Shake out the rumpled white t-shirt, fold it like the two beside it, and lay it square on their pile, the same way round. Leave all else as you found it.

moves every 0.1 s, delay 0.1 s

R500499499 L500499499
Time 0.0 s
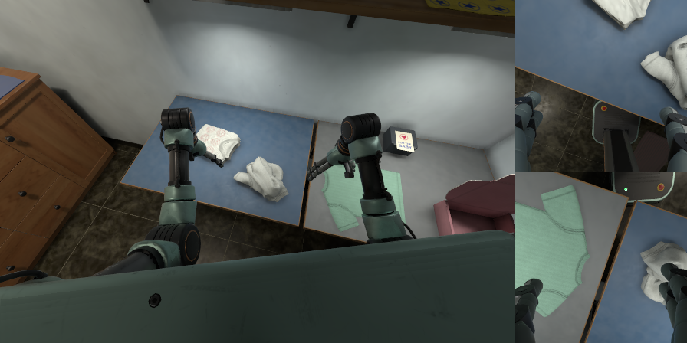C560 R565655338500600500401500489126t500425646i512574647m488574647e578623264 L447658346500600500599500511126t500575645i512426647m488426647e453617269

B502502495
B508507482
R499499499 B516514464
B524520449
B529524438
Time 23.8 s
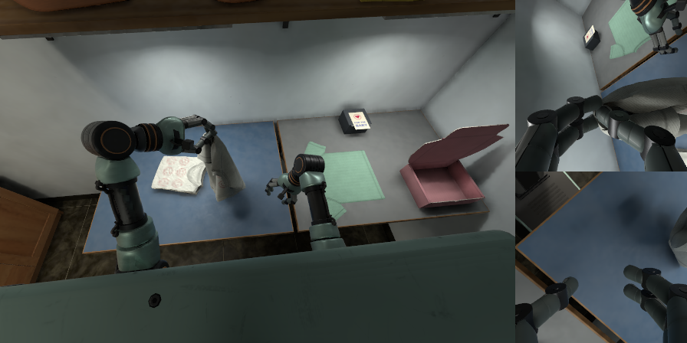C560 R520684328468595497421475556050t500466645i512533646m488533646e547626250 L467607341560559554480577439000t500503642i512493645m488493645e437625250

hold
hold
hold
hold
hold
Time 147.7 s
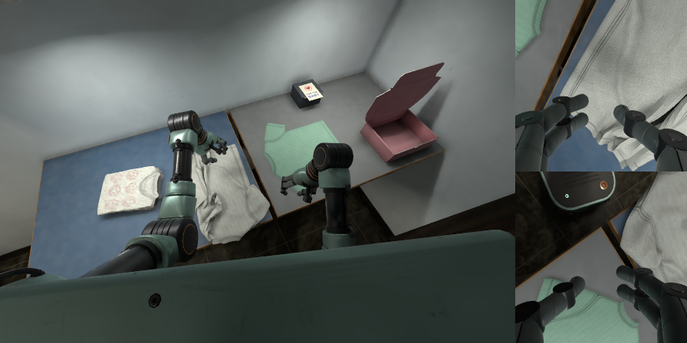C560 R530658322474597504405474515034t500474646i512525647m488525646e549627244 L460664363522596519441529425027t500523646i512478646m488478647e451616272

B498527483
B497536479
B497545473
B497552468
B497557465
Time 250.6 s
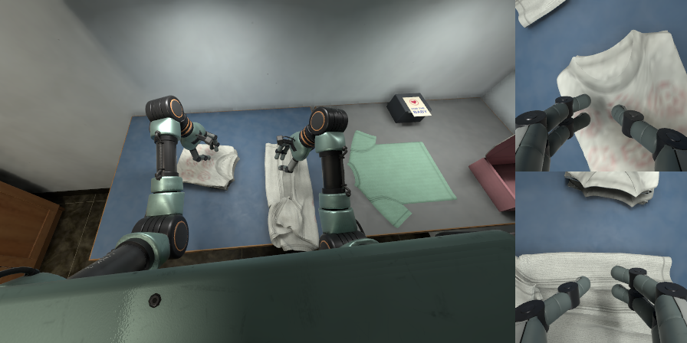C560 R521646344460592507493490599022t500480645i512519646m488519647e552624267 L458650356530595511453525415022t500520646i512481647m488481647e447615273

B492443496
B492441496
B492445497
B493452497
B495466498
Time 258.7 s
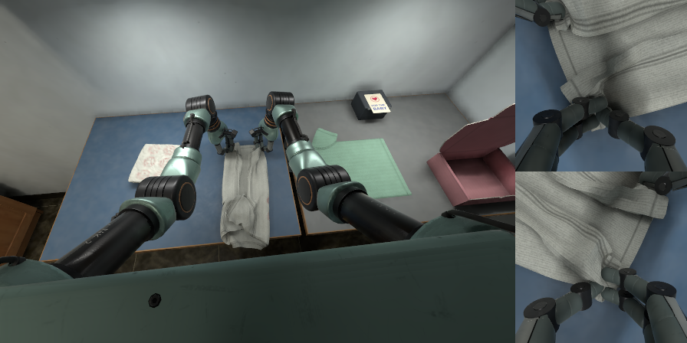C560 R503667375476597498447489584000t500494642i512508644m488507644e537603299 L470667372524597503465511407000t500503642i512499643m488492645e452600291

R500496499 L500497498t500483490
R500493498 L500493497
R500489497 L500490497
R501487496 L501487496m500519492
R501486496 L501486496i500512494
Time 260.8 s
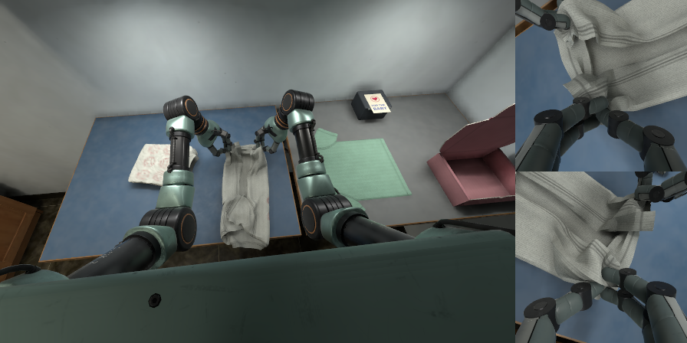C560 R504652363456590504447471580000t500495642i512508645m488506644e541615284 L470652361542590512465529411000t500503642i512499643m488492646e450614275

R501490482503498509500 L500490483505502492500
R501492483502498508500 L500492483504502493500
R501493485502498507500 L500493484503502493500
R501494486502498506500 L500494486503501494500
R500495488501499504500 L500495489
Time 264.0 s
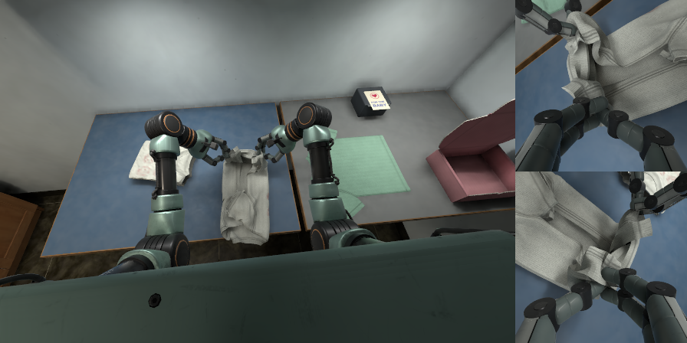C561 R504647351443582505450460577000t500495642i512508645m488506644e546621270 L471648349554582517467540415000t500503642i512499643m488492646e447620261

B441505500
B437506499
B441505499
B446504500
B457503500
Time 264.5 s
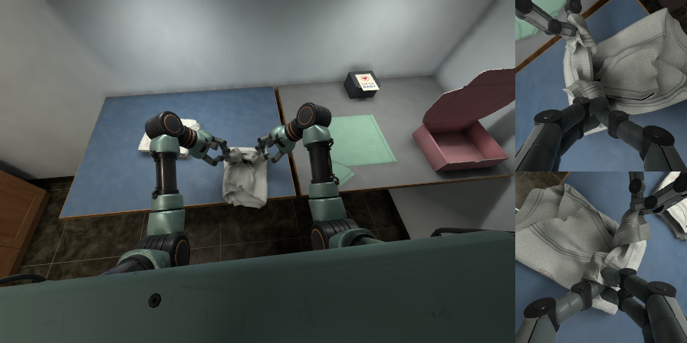C560 R504647353443582506450459576000t500495642i512508645m488506644e546621277 L471647351554582518467541415000t500503642i512499643m488492646e447620268

B468503500
B485501500
hold
hold
hold
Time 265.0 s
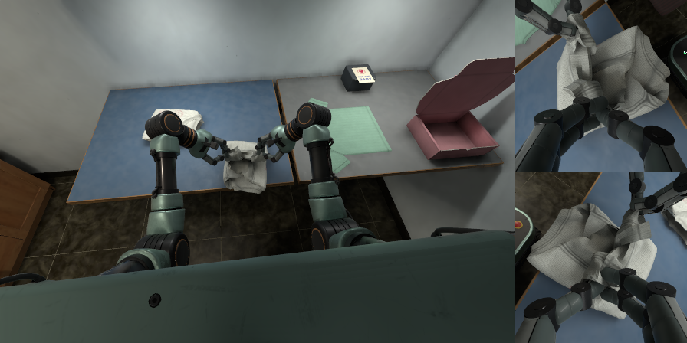C560 R504647353443582506450460576000t500495642i512508645m488506644e546621274 L471647351554582518467540415000t500503642i512499643m488492646e447620264

hold
hold
hold
hold
hold
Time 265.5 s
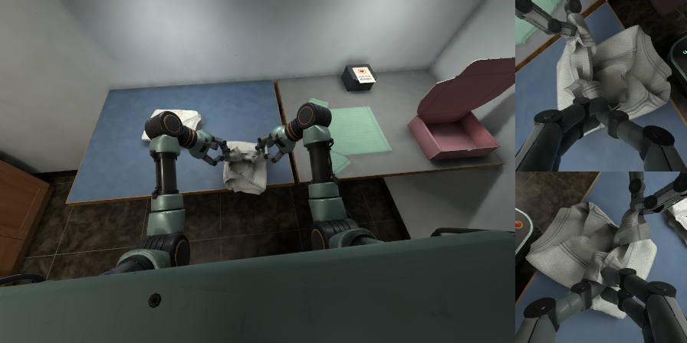C560 R504647353443582506450459576000t500495642i512508645m488506644e546621274 L471647351554582518467541415000t500503642i512499643m488492646e447620264

hold
hold
hold
hold
hold
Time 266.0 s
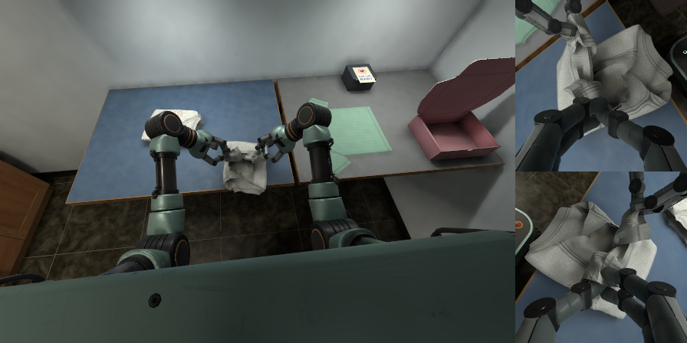C560 R504647353443582506450460576000t500495642i512508645m488506644e546621273 L471647351554582518467540415000t500503642i512499643m488492646e447620264

hold
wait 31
R500501496501500500500 L500501496501500500500
R500503492502499501500 L500503492502501500500
R501505488503499501500 L501504489503501499500
R501506486504499501500 L501506487504501499500
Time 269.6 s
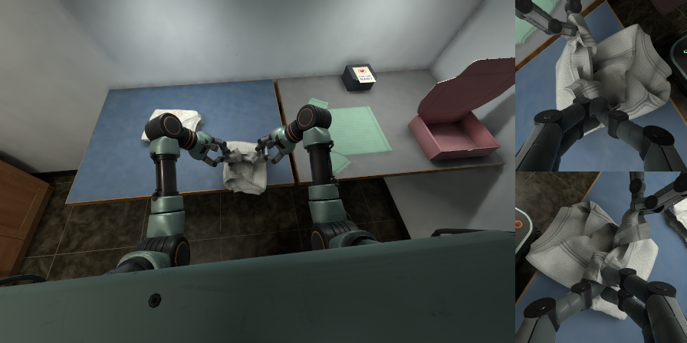C560 R504648351442581507449458575000t500495642i512508645m488506644e546622270 L471648349555582519466542416000t500503642i512499643m488492646e447622261

R501508484504499502500 L500508485505501499500
R501509484504499502500 L500509485505501499500
R501510484504499502500 L501510485504501499500
R500511484505499502500 L501511486504501499500
R500511485505499502500 L500511487504501499500
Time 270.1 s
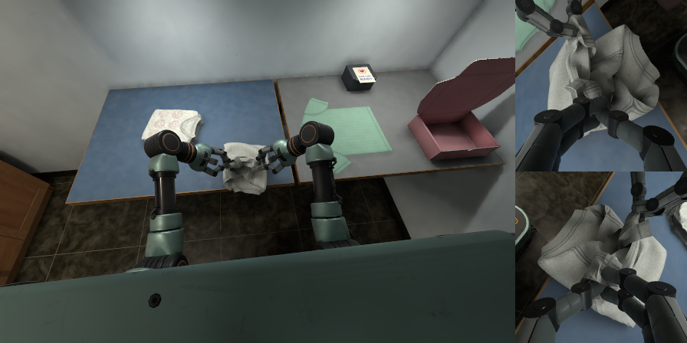C560 R505652345440579511450452572000t500495642i512508645m488506644e547625261 L471652343556579524466549419000t500503642i512499643m488492646e448624252

R500510487504499502500 L500510488505501499500
R501508489503499501500 L500508490504501499500
R501506492502499501500 L501506493503501500500
R501503495 L500503496
R500501498
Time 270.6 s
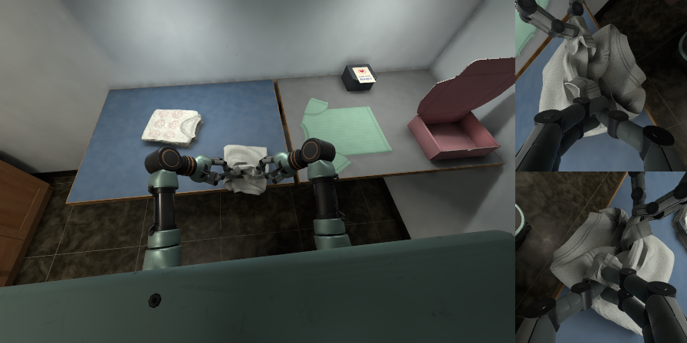C560 R505657339438577515450446567000t500495642i512508645m488506644e549626252 L471657338558577528465555424000t500503642i512499643m488492646e447626244

L500499499
hold
hold
hold
R500502499500501500500 L500502498500499499500
R500505499500501501500 L500505497499499498500
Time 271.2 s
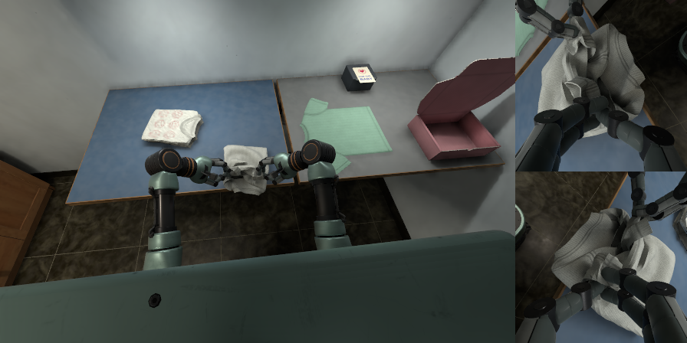C560 R505658339437577515450446567000t500495642i512508645m488506644e548626251 L471657338558577529465555424000t500503642i512499643m488492646e447626243

R500507499499502502500 L500507496499498498500
R501506499 L501506497
R503504497t500511494i500489495m500490496 L500505495500499499500t500488493i500507496m500514493
R503502495t500499500i500499499m500501500 L499502494t500501500i500496501m500503498
R503501495t500490503i500506501m500508502 L498501494t500512503i500487503m500494501
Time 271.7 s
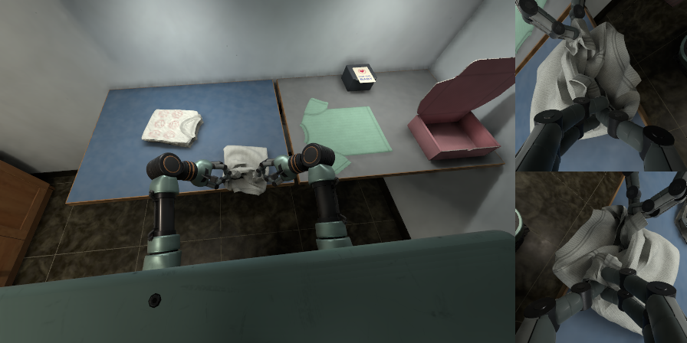C560 R505661338436576516452445569000t500495642i512508645m488506644e550627250 L471661337559575529468555422000t500503642i512499644m488492646e446627241

R502501495t500488504i500508502m500510502 L498501496i500490503m500495501
R502501496t500487503i500511502m500512502 L498501497t500516503i500487502m500489501
R502501497t500493501i500506501m500507501 L499501497t500506501i500494500m500495500
R502501497t500494500i500506500m500506500 L499501496t500507500i500492500m500492500
R502501497t500497500m500503500 L499501496m500495500
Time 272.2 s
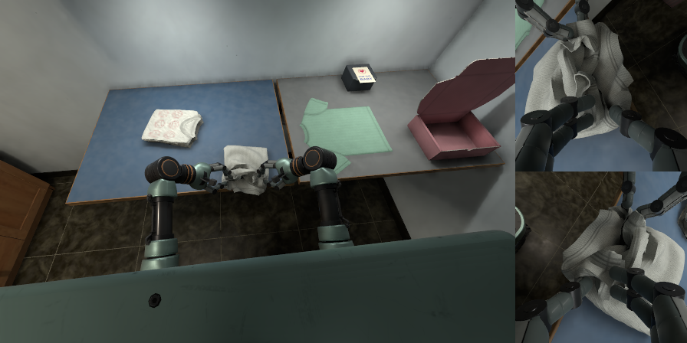C560 R506662336436576516452445569021t500481645i512518646m488518647e551627248 L470662335559575529469555422017t500518646i512484646m488484646e445627239

hold
R500500498 Li500498500
hold
hold
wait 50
R503497499499501500500 L498497498499499500500
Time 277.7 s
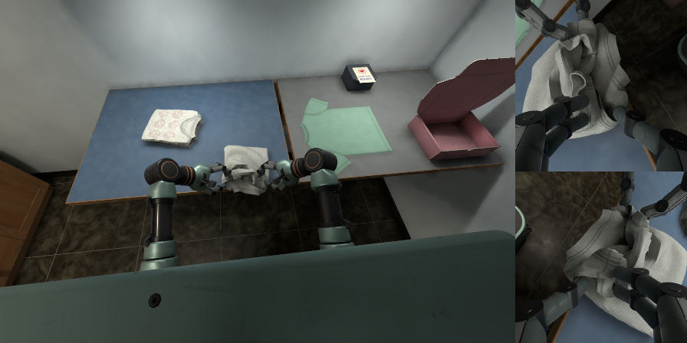C560 R507662336436576516452445569025t500478645i512521646m488520646e551627248 L470662334559575529469555422026t500522645i512479647m488479647e445627238

R506495499 L495494497
R508492499499502499500 L493492497498499501500
R509490498498502499500 L492490496498498501500
R509487498498502499500 L491488497498498501500
R509486498498502498500 L491487496497498501500
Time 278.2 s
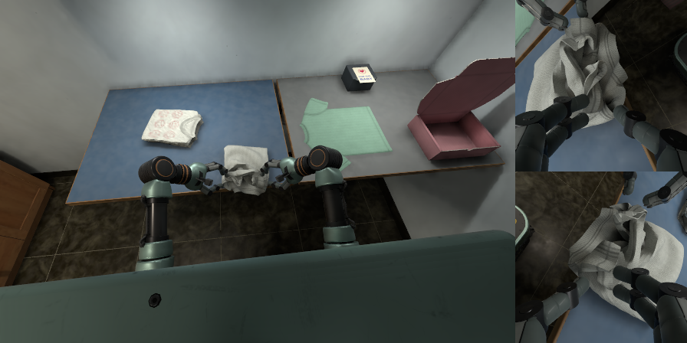C560 R510659336438577516454448572026t500478645i512521646m488520646e554627248 L467659333558577529470552420026t500522645i512479647m488479647e443627238

R508485498498502498500 L493485497497498501500
R506485498497502499500 L494485497498498501500
R504484498497503499500 L496484497498498501500
R503485498 L497485497498498501500
R502487499499502499500 L499487498498498501500
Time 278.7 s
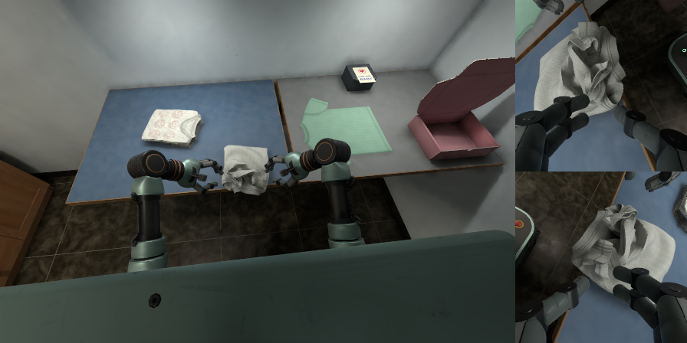C560 R513651335441579515456452576026t500478645i512521646m488520646e556627250 L464651331555579527473548416026t500522645i512479647m488479647e440627240

R501490499499501499500 L500490499
L501494499499499500500
L500498499
hold
hold
hold
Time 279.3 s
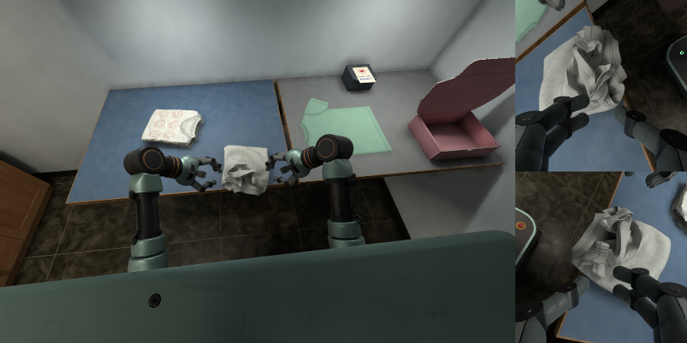C560 R514649335441580515456454577026t500478645i512521646m488520646e556627251 L463648331554580527474546415026t500522645i512479647m488479647e441627241

R498499502496505501500t500495500i500504500m500505500 L503499502498497499500t500503500i500497500m500497500
R495499505492509502500t500492500i500508500m500509500 L506499504495494497500
R494500506491511502500 L507499506494493497500
R495502505491511502500 L507500506494493497500
R495504503491511503500 L507501505495493497500
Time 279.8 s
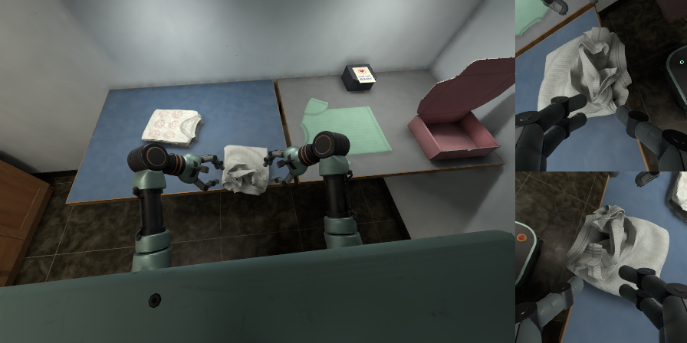C560 R512649337441580513469462587041t500471645i512528646m488529647e553627254 L466649334555580526483540410032t500525645i512476647m488476647e444626243

R495506502491511503500 L507502504495493497500
R496506502491511503500 L507503503494493497500
R496506502491511502500 L506504503494493497500
R497507501491511502500 L505505503494493496500
R497508500491511503500 L505506503495492496500
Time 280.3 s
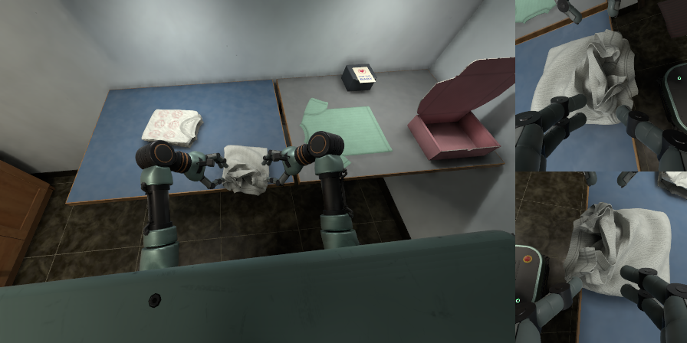C560 R509653338440579512489477597042t500470645i512529646m488529647e551626255 L469651336557579524497531405032t500525645i512476647m488476647e446626246

R497508500492511503500 L505507502495492497500
R497507500491511503500 L505507501494493497500
R497507499491511502500 L505507500494493497500
R498507500491511502500 L504507501495493497500
R498508499492510502500 L503508500495494497500
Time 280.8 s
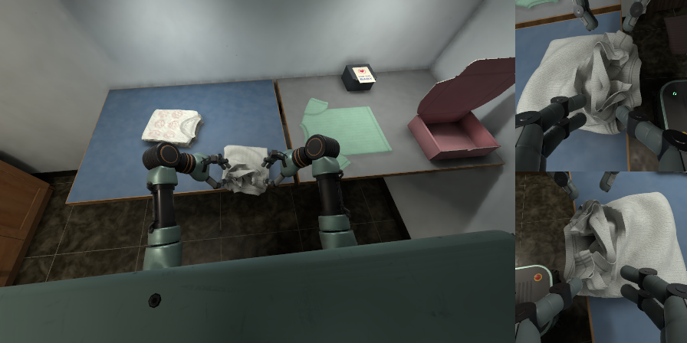C560 R508657339439578511509493599042t500470645i512529646m488529647e551626254 L472655337558578524512521403032t500525645i512476647m488476647e448626246

R498508499494507502500 L503508500496495498500
R498508499497504501500 L503508500498497499500
R498507499 L503507499
R499504499 L502504499
hold
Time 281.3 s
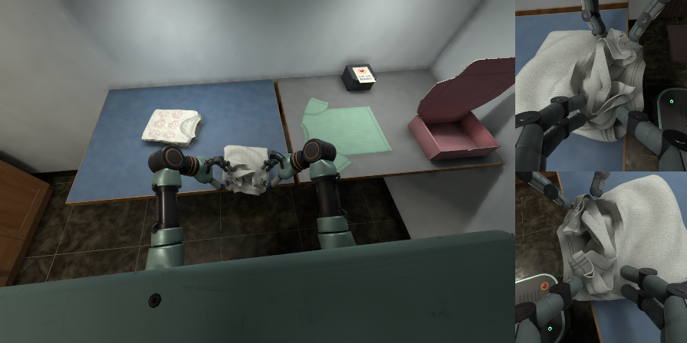C560 R507661339438578511516499599042t500470645i512529646m488529647e551626254 L473659337558578524516517403032t500525645i512476647m488476647e448626246

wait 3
Rt500504500i500498500m500497500 Lt500498500i500502500m500502500
Rt500513497i500491498m500490498 Lt500494499i500505499m500505499
Rt500521493i500484496m500484496 Lt500498500i500502500m500502500
Rt500518494i500485496m500485496 Lt500501500i500499500m500499500
R500499498t500510497i500490498m500490498 Lt500499500i500501500m500501500
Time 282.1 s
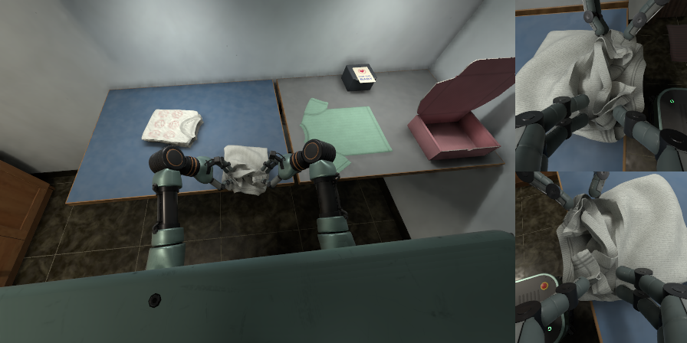C560 R507661339438578511516499599015t500486641i512518644m488518644e551626254 L473659337558578524516517403026t500522645i512479646m488479646e449626245

Rt500501502i500497501m500497501 Lt500495499i500504499m500504499
R499499498t500497503i500500502 Lt500499500i500501500m500501500
Rt500493503i500504502m500504502 Lt500492497i500507498m500507498
R500499498t500489503i500507502m500508502 L500500499t500500501i500501501m500501501
Rt500489503i500508502m500508502 Lt500496499i500503499m500504499
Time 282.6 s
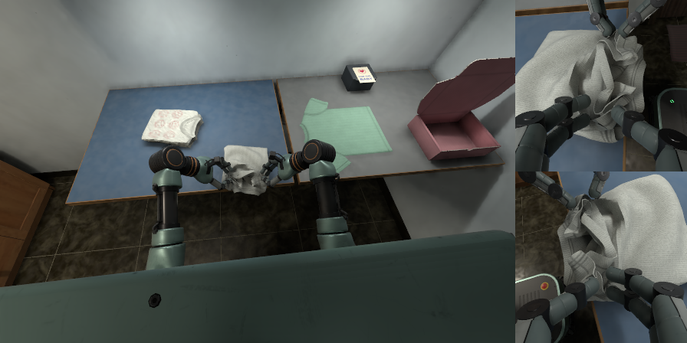C560 R507661338438578511516499599011t500487643i512514645m488514645e551626253 L473659337558578524516517403017t500517644i512483645m488483645e449626245

Lt500490497i500507498m500508498
Rm500503501 Lt500488496i500509497m500509497
Rt500502500i500498500m500498500 Lt500488496i500510497m500509497
Rt500510497i500492498m500492498 Lt500494499i500506499m500505499
R500499498t500518493i500486495m500486495 Lt500500501i500501501m500501501
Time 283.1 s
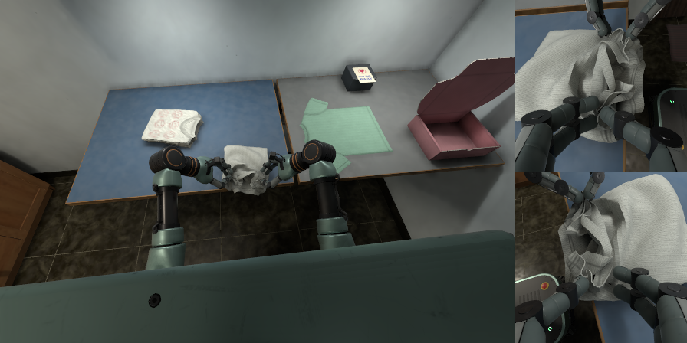C560 R507661338438578511516499599023t500479645i512520646m488520646e551626253 L473659337558578524516517403000t500505640i512492643m488492643e449626245

Rt500517493i500486495m500486495 L500499498t500503502i500498502m500500501
Rt500515494i500488496m500488496 Lt500503502m500499501
Rt500506499i500494499m500494499 Lt500505502i500496501m500497501
Rt500507498i500494499m500492498 Lt500506503i500496502m500496502
R499499498
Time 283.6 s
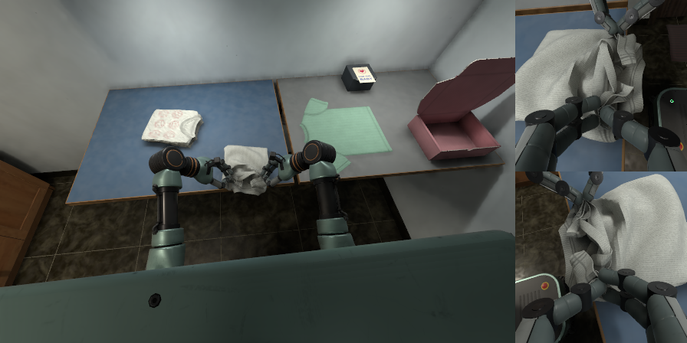C560 R507661338438578511516499599000t500496639i512505642m488508643e551627253 L473659337558578524516517403000t500508643i512491645m488491645e449626245

Rt500512494i500491496m500487495 Lt500500501i500500501m500500501
R500499497i500491496 Lt500489495i500508497m500508497
Rt500511495i500492497 Lt500481491i500514494m500515494
Rt500513493i500490496m500486494 Lt500479488i500517492m500517492
Li500513494m500515493
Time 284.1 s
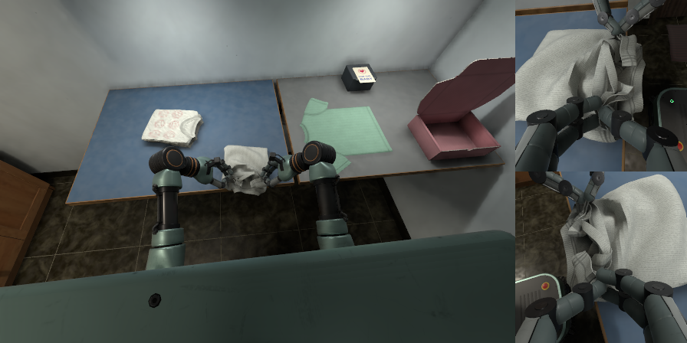C560 R507661337438578511516499599000t500497640i512503642m488507644e550627252 L473659337558578524516517403000t500504642i512495644m488493644e449626245

Rt500514492i500489495m500485493 Lt500485491i500512494m500515493
Rm500485493 Lt500486492
R500497499 L500498499
R500494499 L500494499t500486492
R500491499 L500490499i500512494m500513493
R500488499m500484493 L500488498i500513494
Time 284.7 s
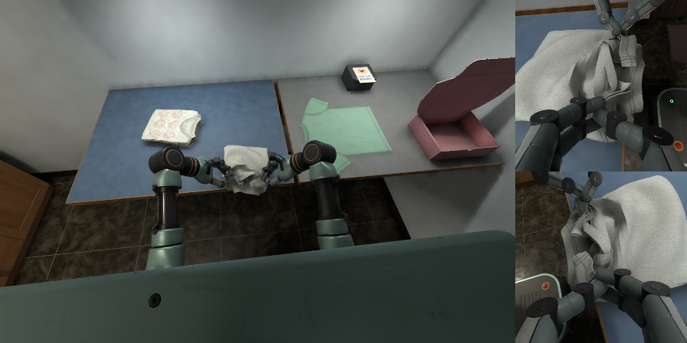C560 R507660337438578511516499599000t500498641i512502643m488506644e550627252 L473658337558578524516517403000t500500640i512497643m488497644e449626245

R501486500i500489495 L499486499
R501485501t500515492 L499485500m500513493
R501488501 L499488501
R500493500i500489494m500484492
Rt500516491i500488494 Lt500486492
